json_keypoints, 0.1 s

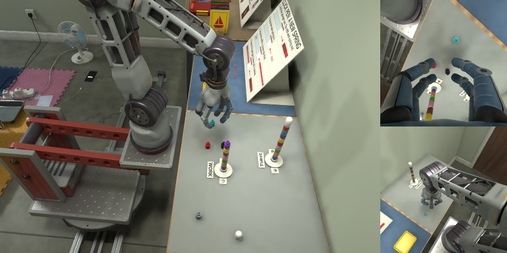R 563 -69 102, 0 -1 -100, 82 58 -1, 31, tips 19 -24 147, 18 24 146, -18 24 146, -18 -24 146. Camera 545 -725 771, -6 67 -74, 100 9 0
{"arm": {"points": [563.0, -68.6, 221.6, 541.7, -84.2, 101.8, 583.7, -54.6, 101.5], "thumb": [18.6, -23.7, 146.8], "index": [18.4, 23.7, 146.2], "middle": [-18.4, 23.8, 146.3], "ring": [-18.4, -23.5, 146.4]}}

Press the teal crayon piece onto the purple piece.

{"arm": {"points": [570.6, -34.6, 200.6, 549.5, -49.2, 80.6, 591.4, -19.7, 80.6], "middle": [-18.4, 24.7, 146.5], "ring": [-18.4, -23.5, 146.3]}}
